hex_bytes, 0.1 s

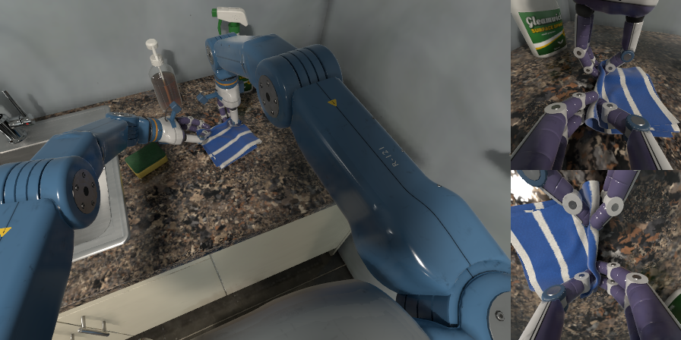R -71 599 591, -1 100 3, -46 -4 89, 0, tips 0 -6 146, 12 6 147, -12 6 147. L -144 601 552, 71 53 47, 55 -1 -83, 0, tips 0 6 146, 12 -5 147, -12 -6 148. Camera 631, 1 82 57, 100 -1 0

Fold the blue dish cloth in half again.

7F98167F97E77F3800FFF8006F388D8008F385A8008F385A8067F87FF80F7FE7DBFFF80090088080072685A80072685A
